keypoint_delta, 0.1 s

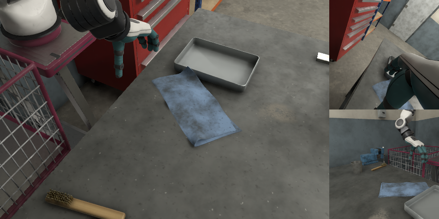R -77 450 566, 2 100 4, 51 -5 86, 96, tips 15 -12 123, 21 106 124, 4 106 126, -12 107 122. Camera 578, 0 75 66, 100 0 0

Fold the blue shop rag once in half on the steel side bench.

R512504500504499519496503477t500516501i500484501m500488500r500488500
